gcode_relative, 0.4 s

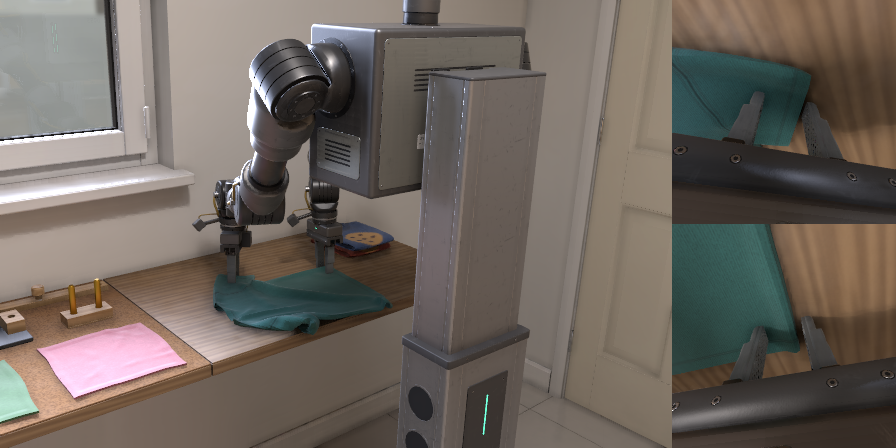R 512 -155 14, -7 1 -100, 99 -12 -7, 38. L 591 73 14, -6 4 -100, 78 -62 -7, 43. Base. Camera -886 907 697, 75 -59 -31, -61 -79 3

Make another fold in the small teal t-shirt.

T1 G91 G1 X0.1 Y0.0 Z-0.4 A0.0 B0.3 C0.0 S41.5
T2 G91 G1 X-0.8 Y0.5 Z-2.4 A0.3 B0.1 C0.0 S45.7
